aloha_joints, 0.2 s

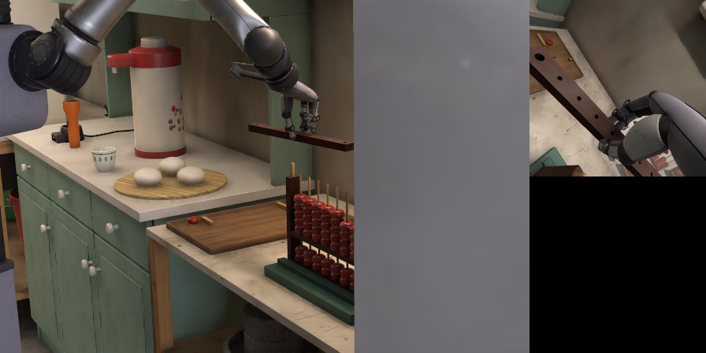R joints 151 25 -68 100 -106 50 72, 324 -546 275, 0 0 -100, 98 -19 0, 19, tips 12 23 104, 20 54 105, 5 54 105, -8 36 46. Torso joints 828. Base. Camera -1053 -1510 628, 77 59 -25, 60 -80 -3
[2.629, 0.443, -1.184, 1.743, -1.854, 0.869, 1.257, 0.23, 0.012, 0.023, 0.104, 0.020, 0.054, 0.105, 0.005, 0.054, 0.105, -0.008, 0.036, 0.046, 0.828, 0.000, 0.000, 0.000]

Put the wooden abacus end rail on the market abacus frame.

[2.633, 0.493, -1.244, 1.706, -1.828, 0.830, 1.324, 0.05, 0.014, 0.044, 0.097, 0.018, 0.042, 0.102, 0.005, 0.045, 0.101, -0.008, 0.036, 0.046, 0.829, 0.000, 0.000, 0.000]
